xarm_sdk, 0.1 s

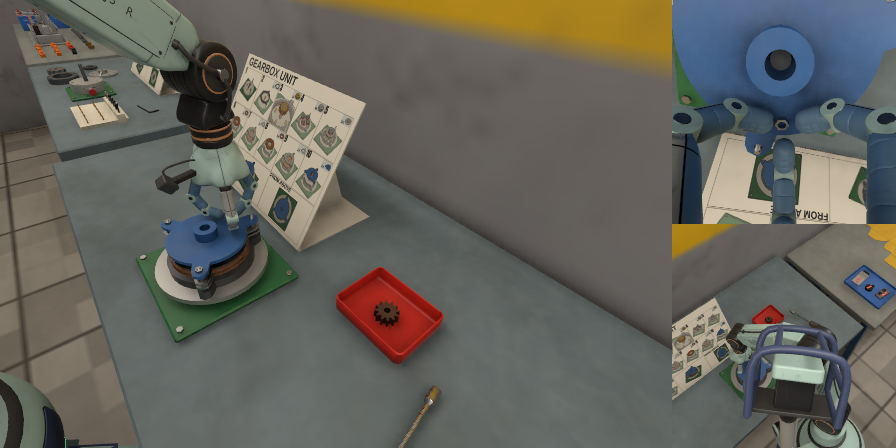R 340 232 87, 0 0 -100, -8 100 0, 20, tips 0 -18 133, 16 9 133, -16 9 132. Base. Camera 350 -281 465, 28 73 -62, 94 -33 3
arm.set_servo_cartesian([340.3, 232.0, 87.5, 179.8, 0.1, -175.4])
arm.set_gripper_position(123)
arm.move_thumb(0.0, -18.2, 132.8)
arm.move_index(15.8, 9.4, 132.5)
arm.move_middle(-15.7, 9.1, 132.5)
base.move(0.0, 0.0, 0.0)

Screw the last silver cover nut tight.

arm.set_servo_cartesian([339.8, 231.1, 83.4, 179.8, 0.1, -175.5])
arm.set_gripper_position(122)
arm.move_thumb(0.0, -18.4, 132.6)
arm.move_index(15.0, 9.3, 133.0)
arm.move_middle(-15.3, 9.0, 132.8)
